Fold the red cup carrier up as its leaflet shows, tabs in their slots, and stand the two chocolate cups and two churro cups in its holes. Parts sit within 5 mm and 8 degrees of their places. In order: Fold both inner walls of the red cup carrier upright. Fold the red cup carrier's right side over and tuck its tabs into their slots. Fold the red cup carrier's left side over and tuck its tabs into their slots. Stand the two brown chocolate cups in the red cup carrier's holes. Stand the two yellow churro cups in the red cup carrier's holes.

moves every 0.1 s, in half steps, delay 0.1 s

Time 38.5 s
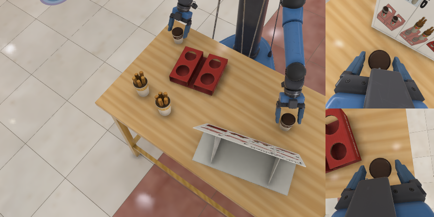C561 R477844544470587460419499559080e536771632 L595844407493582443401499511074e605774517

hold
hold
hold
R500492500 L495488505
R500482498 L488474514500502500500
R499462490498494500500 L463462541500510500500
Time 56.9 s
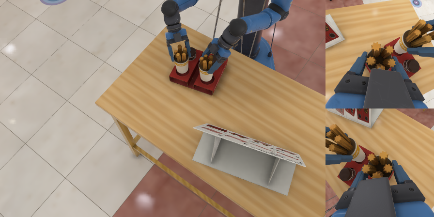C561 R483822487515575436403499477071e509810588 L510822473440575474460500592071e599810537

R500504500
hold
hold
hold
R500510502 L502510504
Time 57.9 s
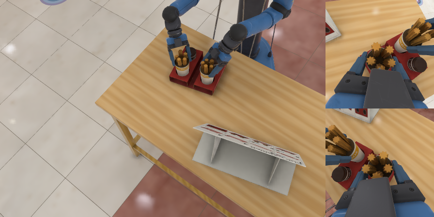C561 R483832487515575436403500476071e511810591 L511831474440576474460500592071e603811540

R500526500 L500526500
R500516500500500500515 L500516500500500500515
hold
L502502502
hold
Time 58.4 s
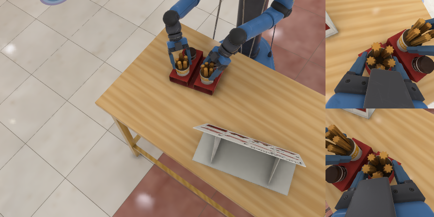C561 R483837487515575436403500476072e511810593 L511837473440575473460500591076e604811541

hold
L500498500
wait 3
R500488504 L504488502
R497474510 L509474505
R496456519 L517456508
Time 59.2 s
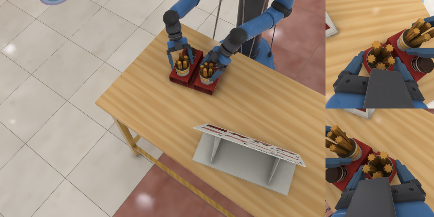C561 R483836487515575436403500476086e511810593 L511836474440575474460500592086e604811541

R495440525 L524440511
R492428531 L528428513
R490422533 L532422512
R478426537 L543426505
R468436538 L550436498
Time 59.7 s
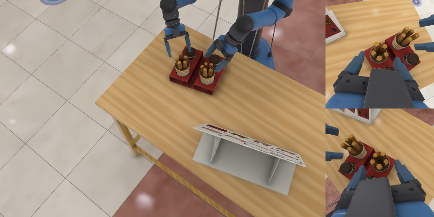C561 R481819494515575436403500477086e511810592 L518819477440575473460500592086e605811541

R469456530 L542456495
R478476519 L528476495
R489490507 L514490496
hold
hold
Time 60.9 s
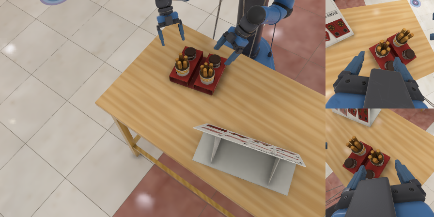C561 R475809501515576436403500476086e507810590 L527808476440576474460500592086e604811541

done
